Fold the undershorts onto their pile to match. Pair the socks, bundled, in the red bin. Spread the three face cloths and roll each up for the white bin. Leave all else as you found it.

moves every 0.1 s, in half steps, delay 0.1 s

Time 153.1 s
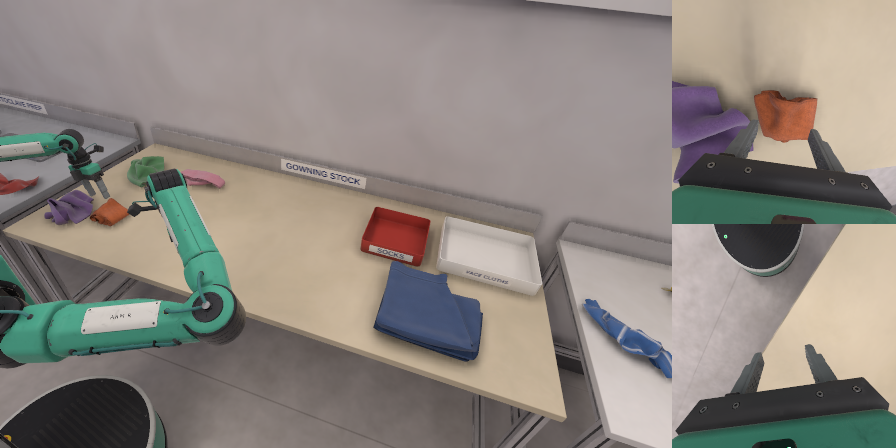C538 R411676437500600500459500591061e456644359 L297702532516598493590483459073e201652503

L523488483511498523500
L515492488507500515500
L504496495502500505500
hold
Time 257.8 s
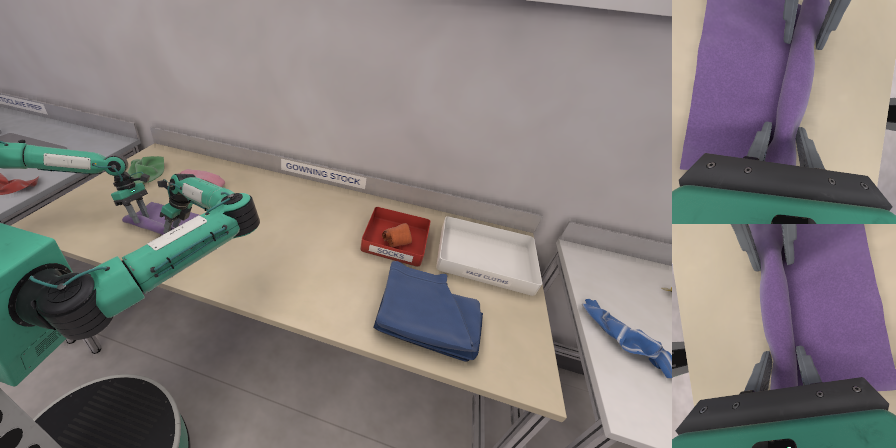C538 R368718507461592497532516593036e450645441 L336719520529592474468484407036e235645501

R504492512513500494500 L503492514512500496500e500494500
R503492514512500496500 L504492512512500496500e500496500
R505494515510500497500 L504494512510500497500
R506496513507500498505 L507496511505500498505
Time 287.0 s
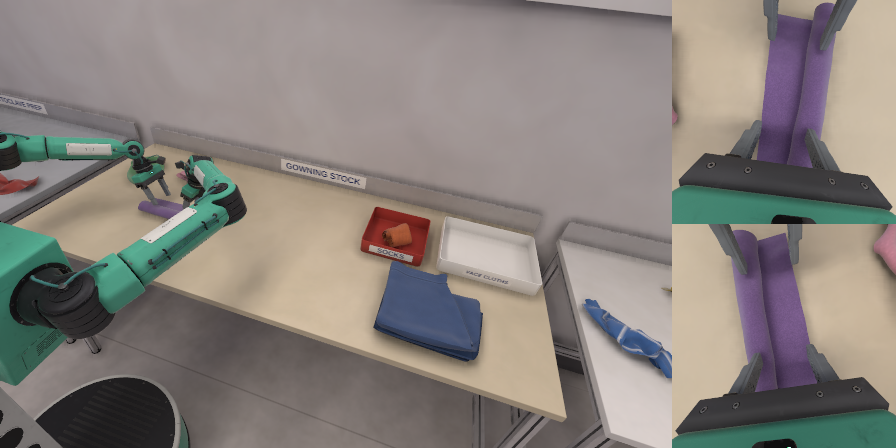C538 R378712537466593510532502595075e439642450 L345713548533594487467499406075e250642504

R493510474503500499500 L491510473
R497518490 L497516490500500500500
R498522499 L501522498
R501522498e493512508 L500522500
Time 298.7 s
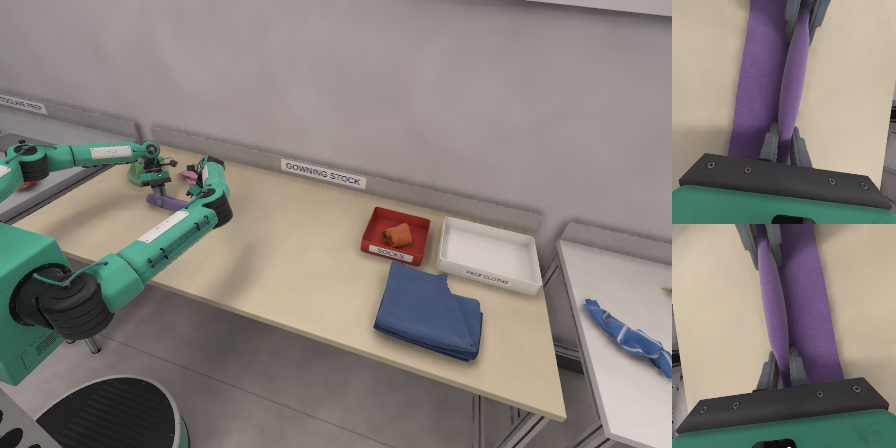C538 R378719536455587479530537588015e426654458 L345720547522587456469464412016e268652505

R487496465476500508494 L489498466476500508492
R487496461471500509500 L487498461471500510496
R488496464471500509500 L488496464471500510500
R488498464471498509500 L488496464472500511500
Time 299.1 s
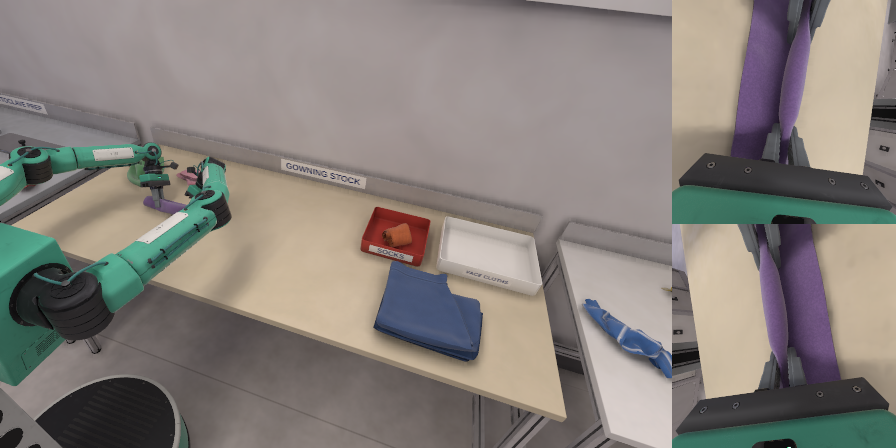C538 R376719531451581468528550582012e425656459 L343720542518581445472450418012e270655505

R489496466472498511497 L490496464473500509497
R488496468472500511500 L488496468473500509497
R490498469471500509500 L488498470473500509500
R492498469471500509500 L490498471472500511500
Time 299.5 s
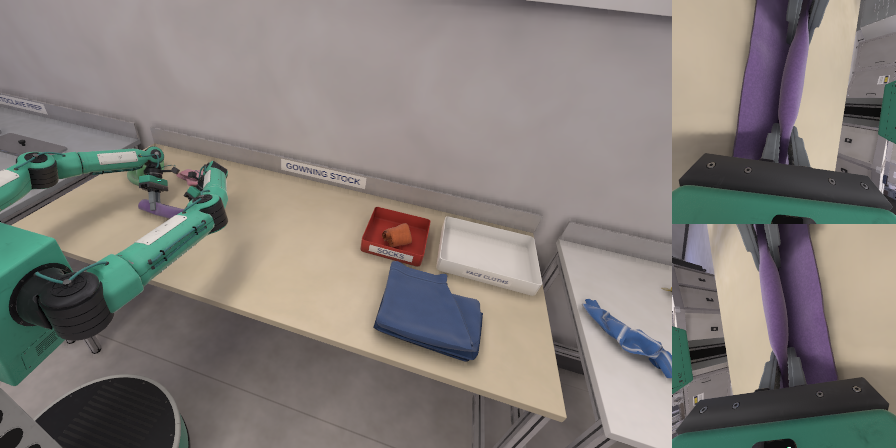C538 R373718524446569452524567570011e422661460 L341719535513570429476433430012e274660505

R491496471475500510500 L491496473473500509500
R496496482485500505500 L494496483483500505500
R499498491493498502500
L498498495
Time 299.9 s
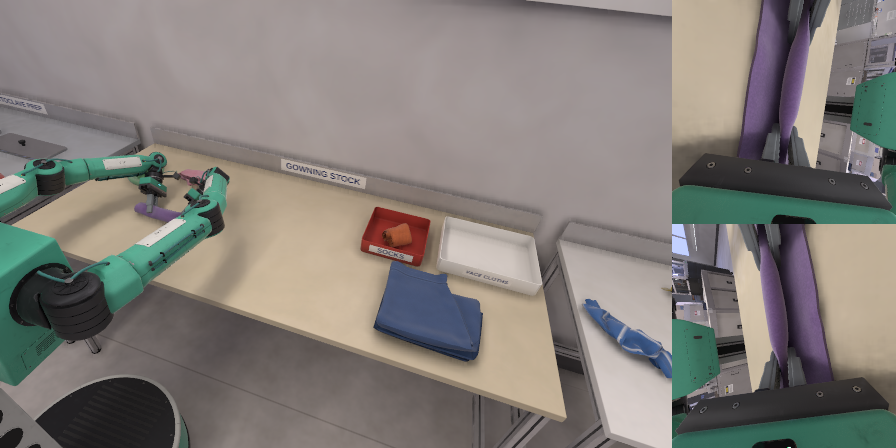C538 R372718520442557442520579558011e419666461 L340719531510557419480421442012e278664504

hold
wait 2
R500498496
L500498496
R500498494
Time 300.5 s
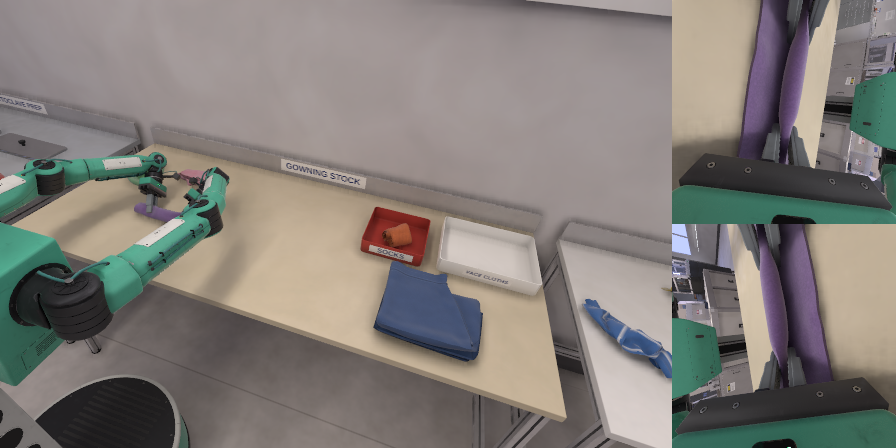C538 R372718519443557441519579558011e418666461 L340719531510557418480421442012e278664504

hold
hold
hold
R498496493500500500505
R497496490500500500513
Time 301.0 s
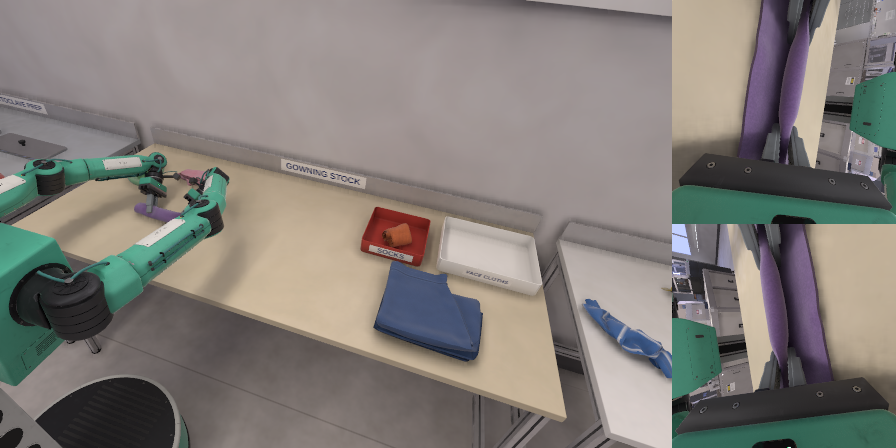C538 R372718519443557441519579558011e419666461 L340719530510557418480421442012e278664504

R499494491
R501498496
R501494503503500499500
R504488508505500498503
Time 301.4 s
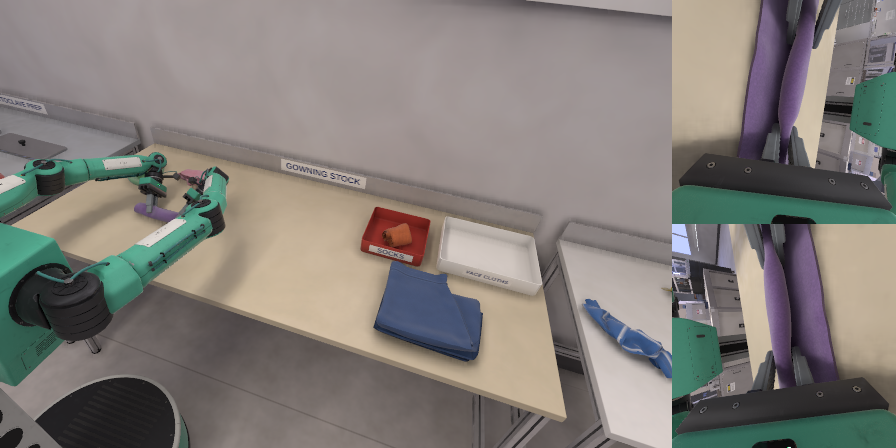C538 R372717518443557441519579558024e419665461 L340719530510557418480421442012e278664504

R505482515508500496500
R509480522510500497500
R508478524510500497500
R508476524507500498503
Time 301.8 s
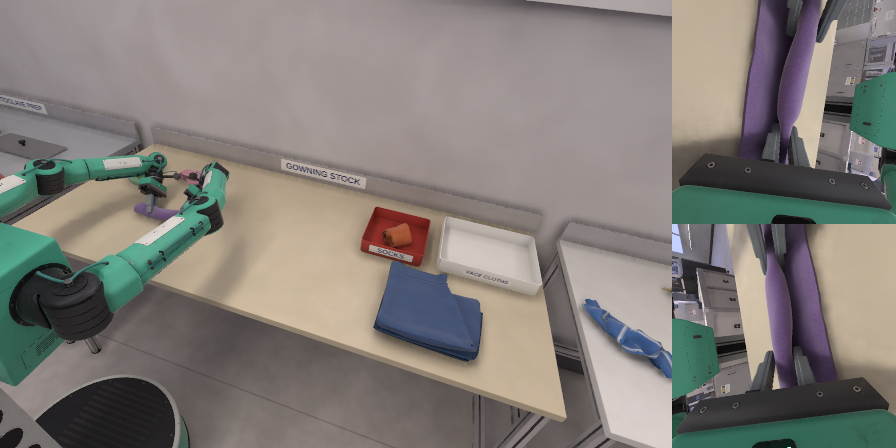C538 R373714522444561444521576561027e417663462 L340719530510557418480421442012e278664504

R506476519507500498500
R504478512510500497508
R502482505517500494500
R500484500527500491508
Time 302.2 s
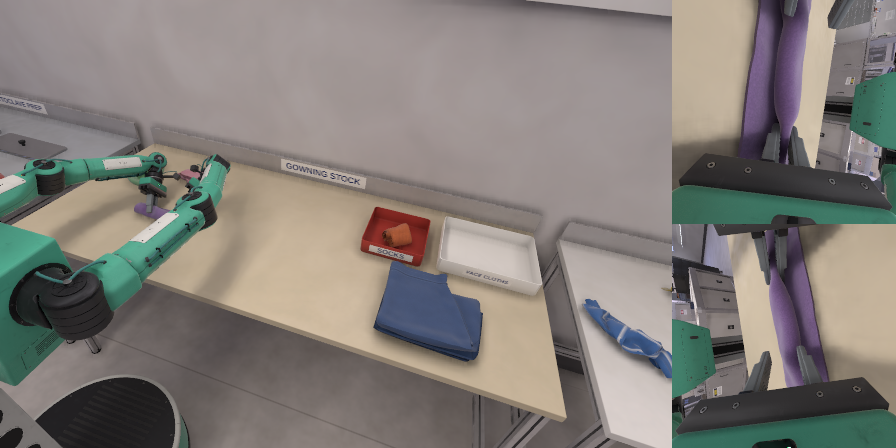C538 R374710527445565447522572566038e414660463 L340719530510557418480421442012e278664504

R497482497529500490500e554454480 Le512506496
R494482498531502490508
R490484498531502490500
R488484498531500490508
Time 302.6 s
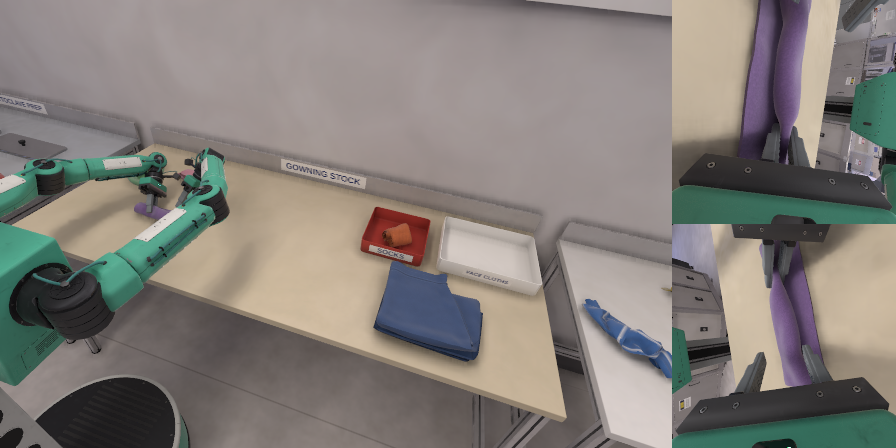C538 R374707528450578462527555579054e426650459 L340719530510557419480421442012e278664504

R485484499531500490500
R484486498531500490508
R484490498529500490500
R483496500529500490509
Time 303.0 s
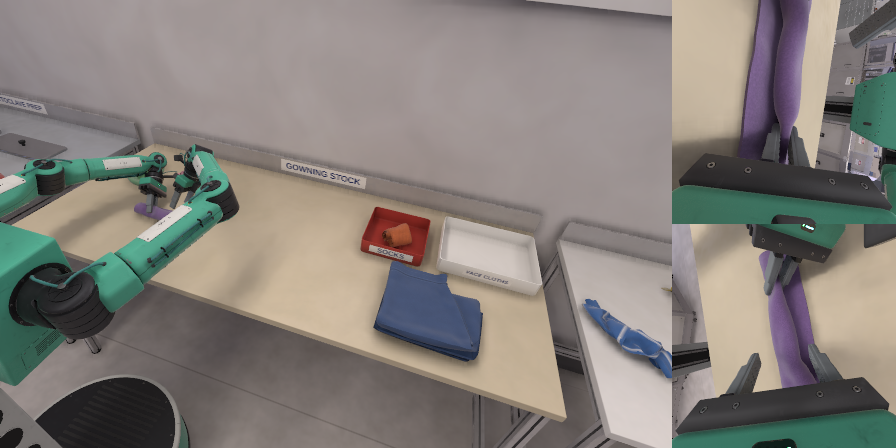C538 R371704528456588482530533589070e434643453 L340719530510557418480421442012e278664504

R473506503530500488500
R464516504530500483509
R462524505528500481500e481474506
R469530503526500482500e478474507
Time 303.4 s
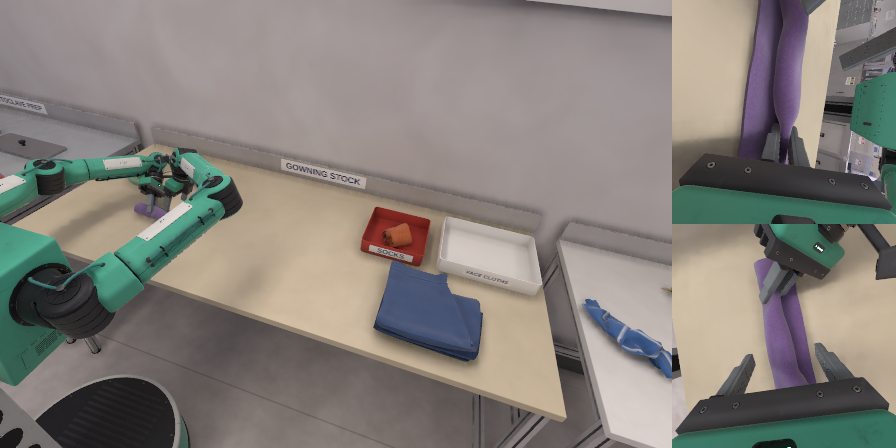C538 R366705529466594502532510594088e436637451 L340719530510557418480421442012e278664504

R482528502516500491500
R494524500
R501522498 L500498496499500502500
R501522496497500501500
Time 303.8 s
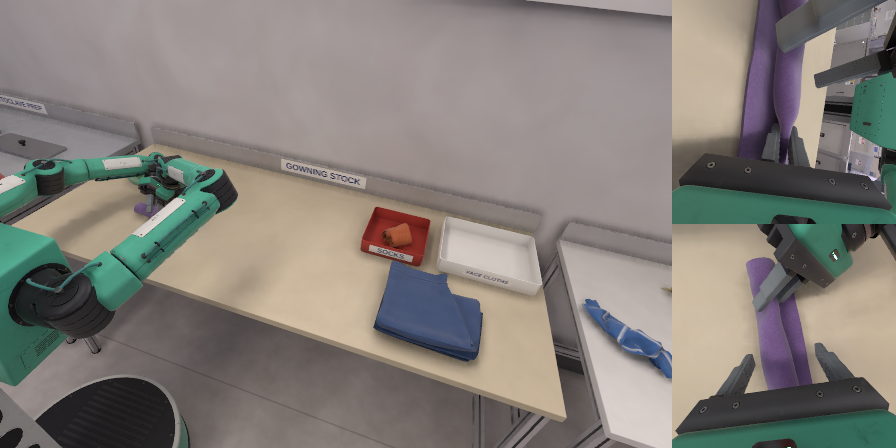C538 R361712530473595513532496595088e433634452 L340719530510557418480421442012e278664504

R500522496
R499520497498500499500
R499518497498500499500
R501518498497500501500
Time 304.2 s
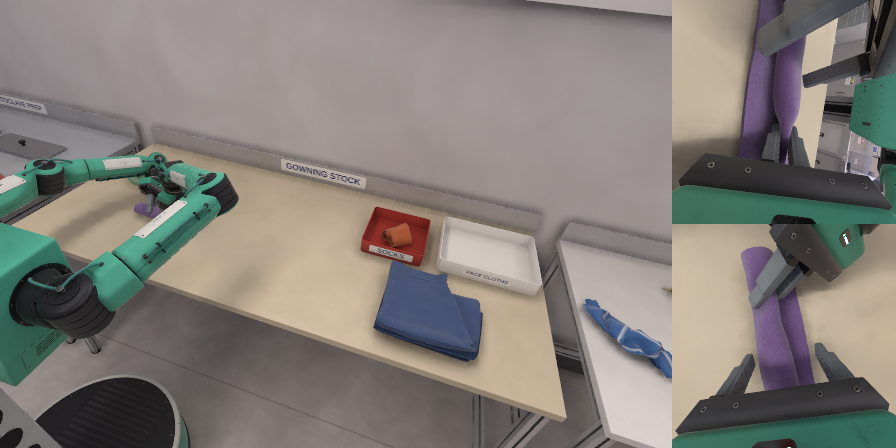C538 R361717530473595512532498595088e433637453 L340719530509557418481421442012e278664504

R500518500
R500516500
R499508497
R499502497
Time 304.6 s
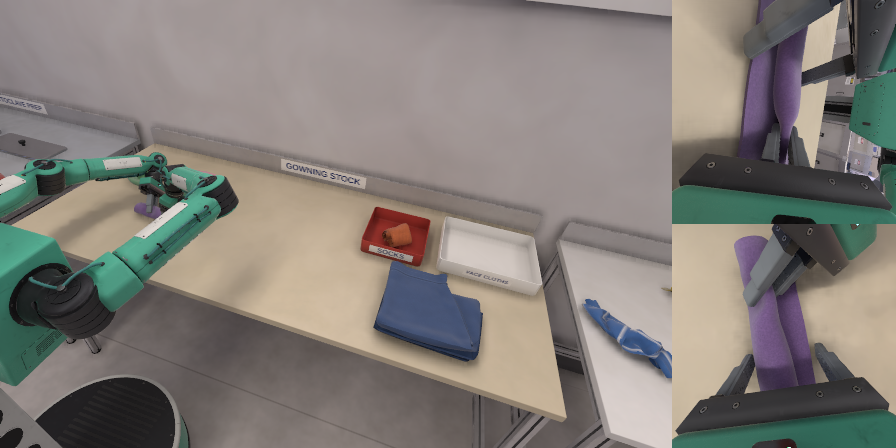C538 R361721530472595510532499595088e432640454 L340719530509557418481421442012e278664504

hold
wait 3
R498498499
hold
hold
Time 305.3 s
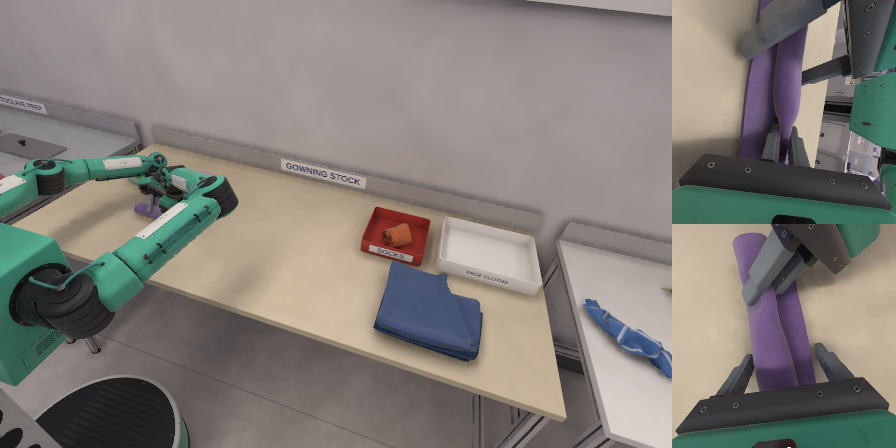C538 R361721530472595511532499595088e432640454 L340719530510557418481421442012e278664504

R501498498
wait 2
R511496493
R521496489502500501503
R526494488504500501500
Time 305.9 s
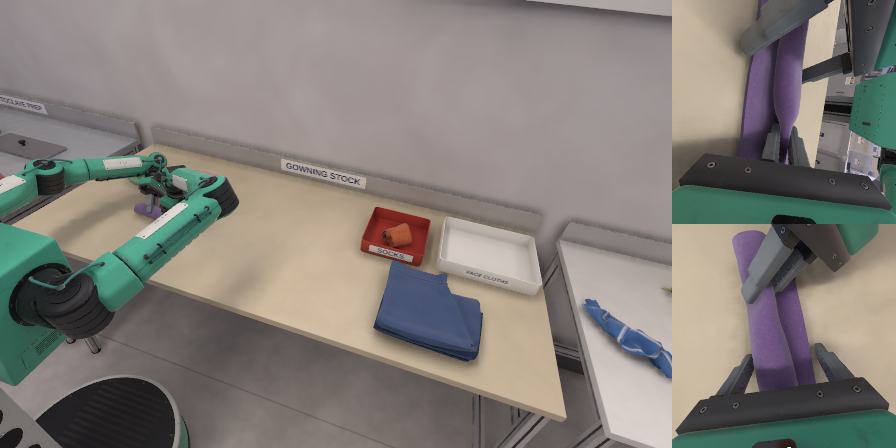C538 R363721529472595511532499595089e433640454 L340719530510557418481421442012e278664504

R526494488504500501500
R524496488504500501500
R526496488504500501503
R526496488504500501500
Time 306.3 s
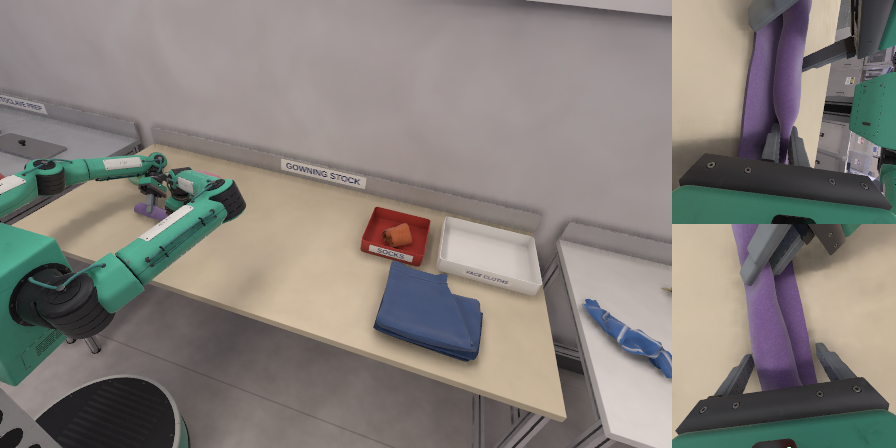C538 R368721527471595513532497595094e438640450 L340719530510557418481421442012e278664504

R523494489504500500489
R514496492
R505498498500500500479
R500500500500500500500
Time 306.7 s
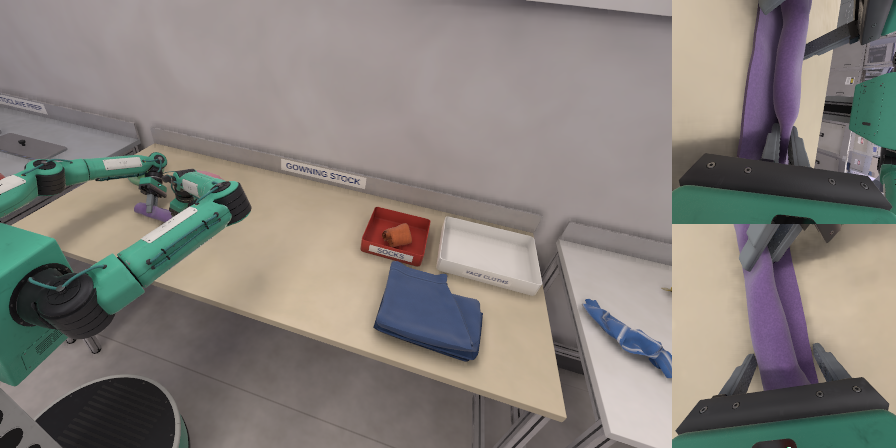C538 R372720526471594516532494595073e443639447 L340719530509557418481421442012e278664504

R500498500500500500489
hold
R500498500502500501489
hold
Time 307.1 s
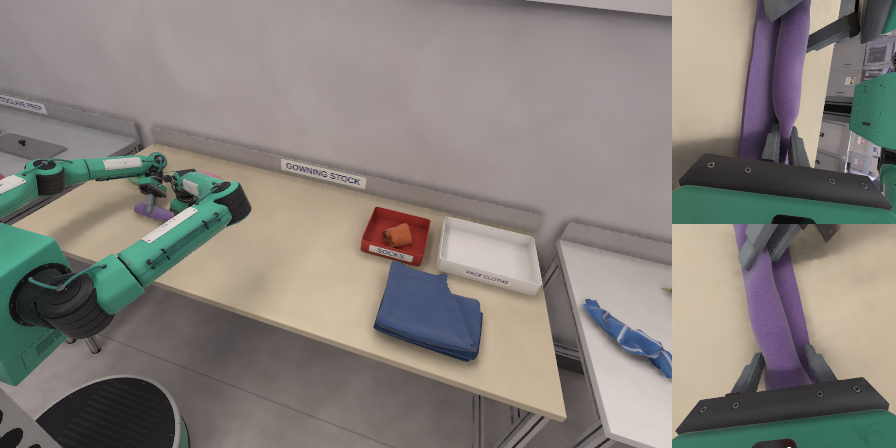C538 R372720526471594515532495595051e443640447 L340719530509557418481421442012e278664504

R500498500501500498490
R500498500501500498490
R498498499503500499490
R499498497505500498500
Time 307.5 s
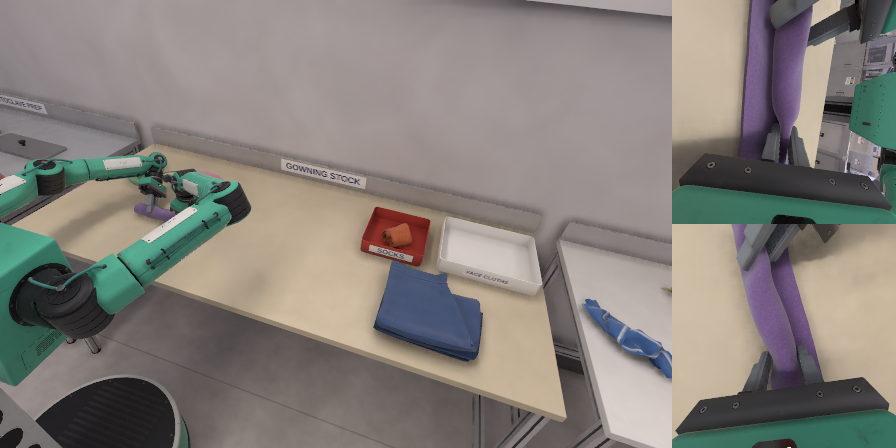C538 R373720526471594516532493594030e443639447 L340719530509557418481421442012e278664504

R499498497510500497494
R499498497511500498500e498488499
R501500498512500496492
R500498500512500496500
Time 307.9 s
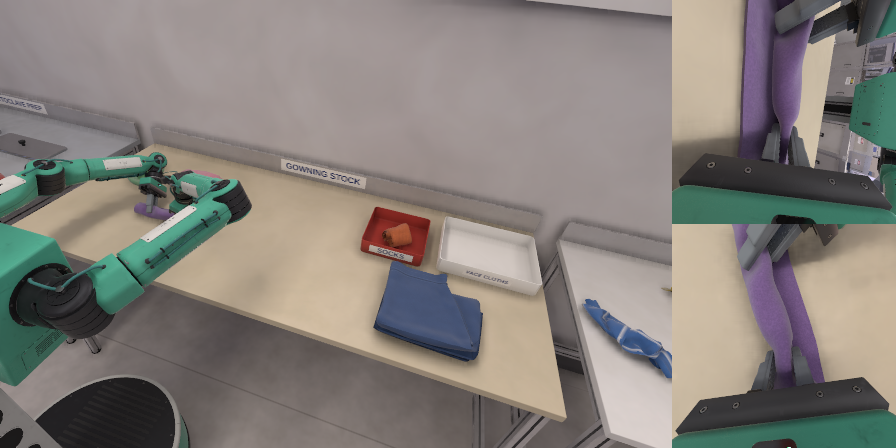C538 R373720526473594523532487594017e443637446 L340719530510557418481421442012e278664504

R501500498510500495493
R501500498510500495500
R499502497510500495500
hold
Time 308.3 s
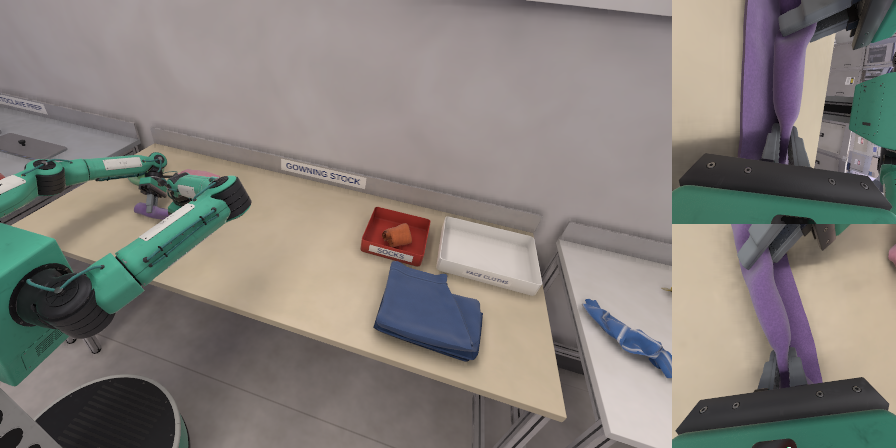C538 R373720527476592530531478592013e443634445 L340719530510557418481421442012e278665504

hold
hold
L498492495500500500513
L495486490500500500530
L496484488
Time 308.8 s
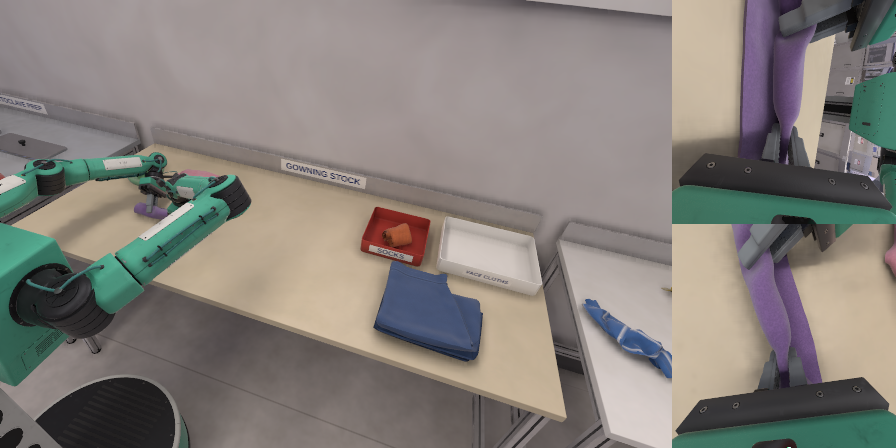C538 R373720527477592532531476592013e443633445 L340718530510557418481421442018e277664504

L495492490500500500520
R500502500 L496488492
L496496492502500501504
L501496503507500498500
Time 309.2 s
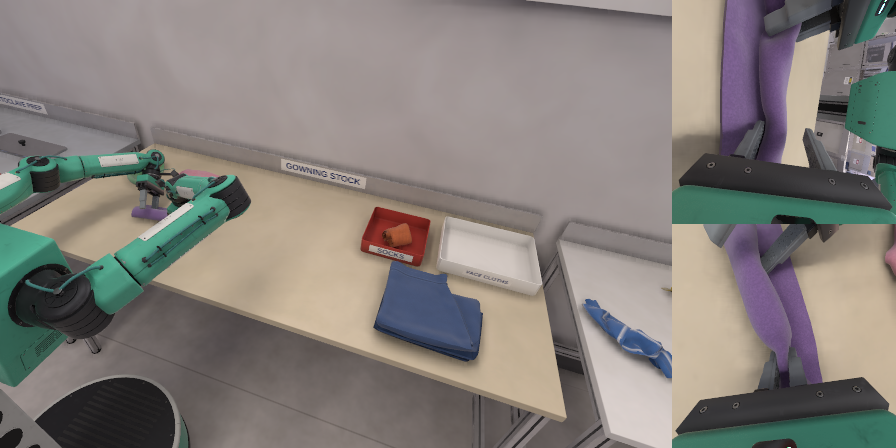C538 R373720526477592532531476592013e443634445 L339715528510556418481420443058e274662505

L503498514515500495503
L507498522517500494500
L507498522519500494500
L505494515522500491500e489472502
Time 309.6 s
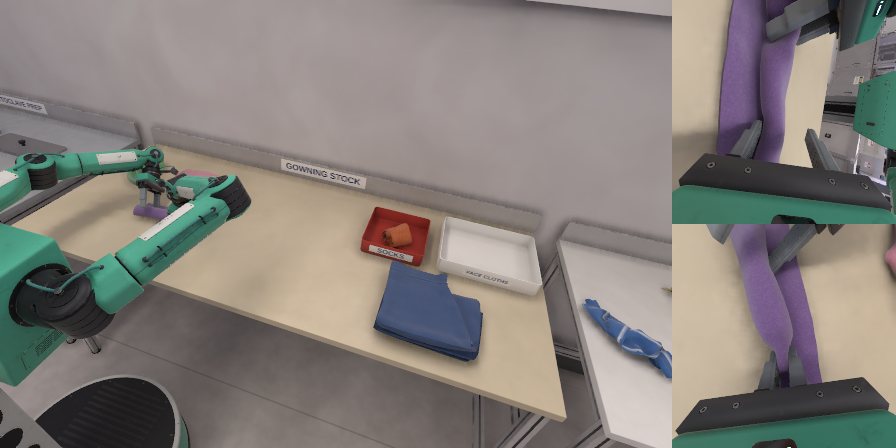C538 R373720526477592532531476592013e443634445 L340714531511563423478426437064e273660505

L504488508527500491500e468466505
L502486505529500491500e461468501
L502488505527500491500e464472499
L502486507528500489500
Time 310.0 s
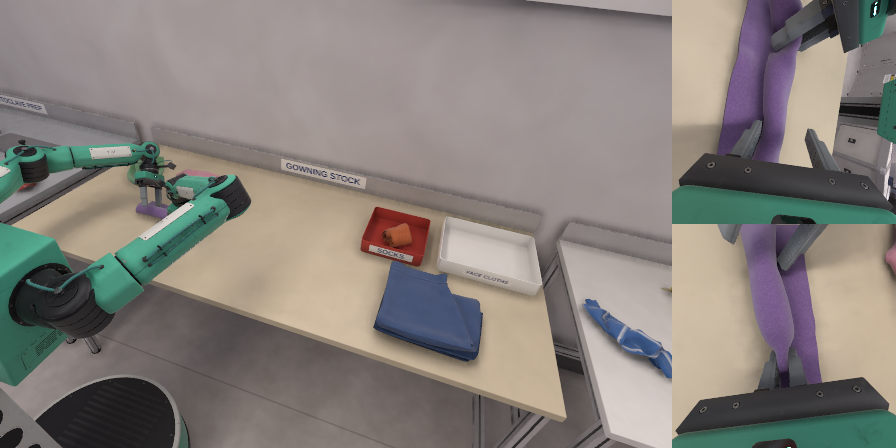C538 R373720526477592532531476592013e443633445 L341713534515575436474440424064e266653505

L502488507527500491500
L500490504527498491500
L500494500527498491500
L499496497527500491500
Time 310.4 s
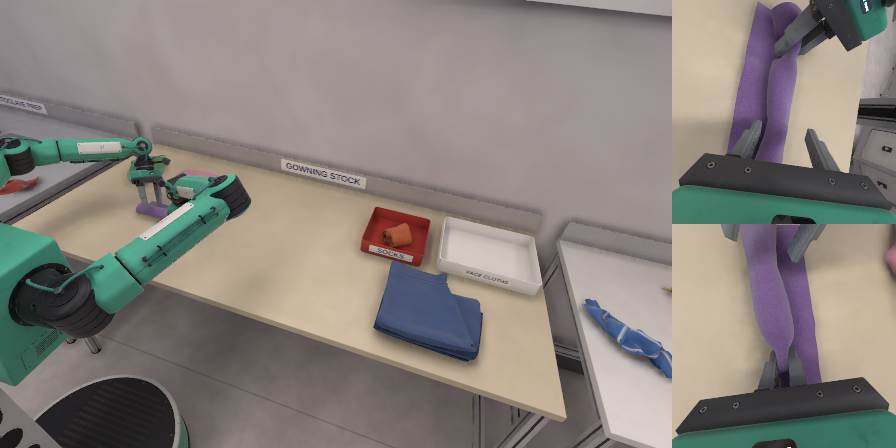C538 R373720526477592532531476592013e443633445 L342711535521585452471458414064e258647505

L499498497527500491500
L500498500527500491500
L501496498527500491500
L501496498527500491500
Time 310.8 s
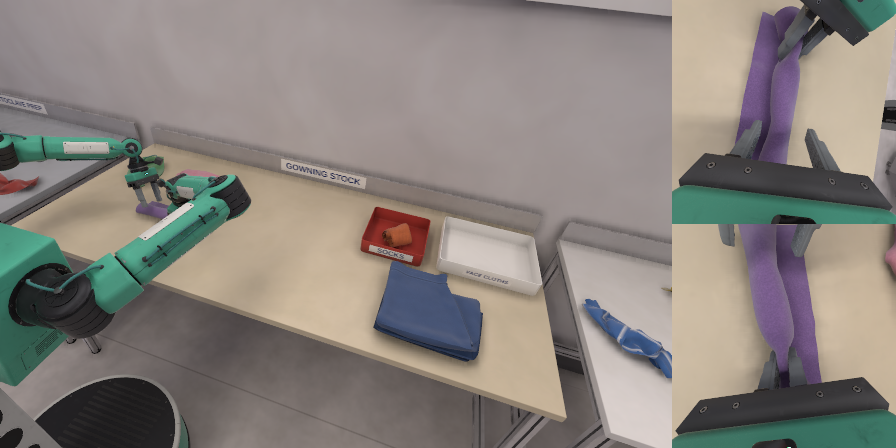C538 R373720526477592532531476592013e443633445 L342711536527591469469478408064e248643504

L498496499527500491500
L498496499527500491500e473482492
L500494500524500492500
L501496498515500495500
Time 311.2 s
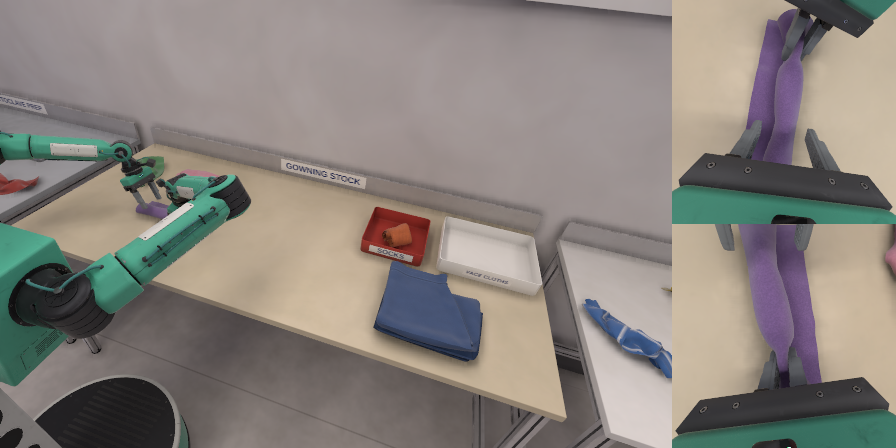C538 R372720526477592532531476592013e443633445 L341710536533594488468499405064e241639502

hold
hold
hold
hold
L498522493505500498494
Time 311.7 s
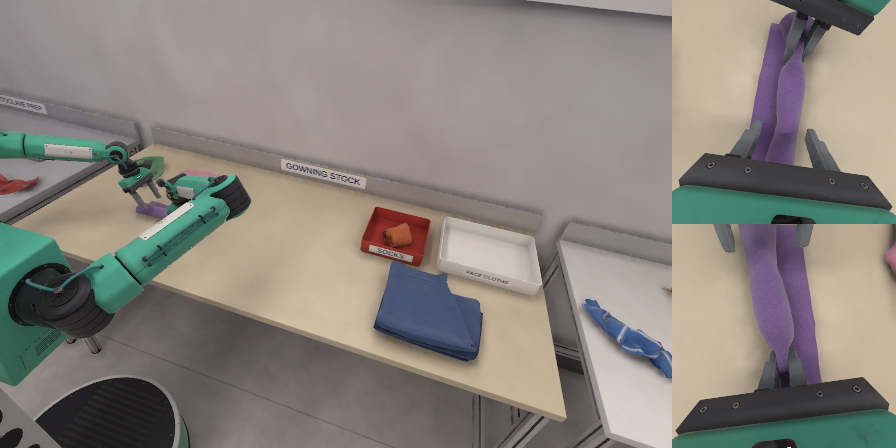C538 R373720526477592532531476592013e443633445 L342710536535593494468506406064e239637501

L497544490510500497500
L497544490
L500528496
L499520497
